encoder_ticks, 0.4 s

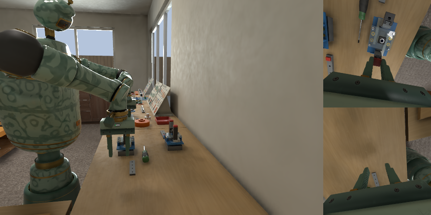R joints 106 66 -122 123 104 -82 -11, 377 -308 927, 0 0 -100, -100 -4 0, 45. L joints 82 30 -93 118 107 -105 35, 373 88 930, 1 0 -100, -100 -7 -1, 21. Torso joints 354. Base. Camera 455 -958 1216, 11 97 -20, 99 -11 1
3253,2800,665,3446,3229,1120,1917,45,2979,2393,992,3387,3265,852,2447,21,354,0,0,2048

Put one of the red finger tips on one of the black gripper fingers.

3253,2800,665,3446,3229,1120,1917,45,2974,2392,991,3384,3259,855,2446,10,354,0,0,2048
